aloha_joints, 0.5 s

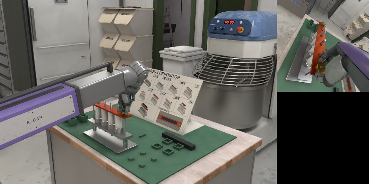R joints -1 98 168 35 -84 -69, 716 119 1098, 0 0 -100, 33 94 0, 27, tips 15 27 121, 24 69 123, 6 68 122, -8 28 65, -17 31 57. Torso joints 712. Base. Camera -36 -784 1550, 65 70 -30, 74 -68 0
[-0.012, 1.706, 0.168, 0.609, -1.473, -1.208, 0.29, 0.015, 0.027, 0.121, 0.024, 0.069, 0.123, 0.006, 0.068, 0.122, -0.008, 0.028, 0.065, -0.017, 0.031, 0.057, 0.712, 0.000, 0.000, 0.000]

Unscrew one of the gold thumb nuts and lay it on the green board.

[-0.097, 1.723, 0.102, 0.239, -1.124, -0.390, 0.37, 0.015, 0.023, 0.121, 0.024, 0.071, 0.123, 0.006, 0.072, 0.122, -0.008, 0.029, 0.071, -0.017, 0.031, 0.062, 0.712, 0.000, 0.000, 0.000]
